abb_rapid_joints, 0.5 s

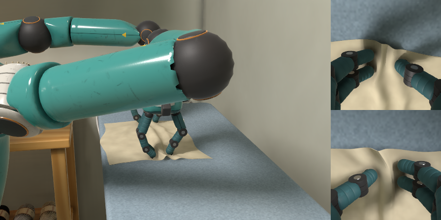R joints 71 106 -36 131 -74 86 96, 371 -330 896, -1 0 -100, -70 72 1, 24, tips 0 -19 146, 12 22 147, -12 22 147. L joints 133 3 -89 35 -70 89 14, 534 -174 897, 0 0 -100, 69 -72 0, 25, tips 0 19 146, 12 -22 147, -12 -22 147. Torso joints 374. Camera -306 -798 1245, 79 53 -30, 56 -83 0
T_ROB_R: MoveAbsJ [71.3,105.7,-36.1,130.5,-74.4,85.9,95.6], vmax, fine, tool0;
T_ROB_R: g_MoveTo 24.0;
T_ROB_R: Set_thumb [0.0,-19.2,145.6];
T_ROB_R: Set_index [11.5,22.2,146.9];
T_ROB_R: Set_middle [-11.5,21.6,146.8];
T_ROB_L: MoveAbsJ [133.2,2.8,-88.8,35.3,-70.0,88.6,13.6], vmax, fine, tool0;
T_ROB_L: g_MoveTo 24.7;
T_ROB_L: Set_thumb [0.0,19.5,145.8];
T_ROB_L: Set_index [11.5,-22.3,147.1];
T_ROB_L: Set_middle [-11.5,-22.3,147.1];
Set_torso [374.1];

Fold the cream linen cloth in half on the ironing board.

T_ROB_R: MoveAbsJ [71.0,105.5,-36.4,130.8,-75.4,85.5,95.9], vmax, fine, tool0;
T_ROB_R: g_MoveTo 0.1;
T_ROB_R: Set_thumb [0.0,-3.2,138.8];
T_ROB_R: Set_index [11.5,7.7,142.2];
T_ROB_R: Set_middle [-11.5,7.1,142.1];
T_ROB_L: MoveAbsJ [132.7,2.7,-89.0,35.2,-70.4,87.9,13.4], vmax, fine, tool0;
T_ROB_L: g_MoveTo 0.0;
T_ROB_L: Set_thumb [0.0,3.1,138.9];
T_ROB_L: Set_index [11.5,-7.5,142.4];
T_ROB_L: Set_middle [-11.5,-7.6,142.4];
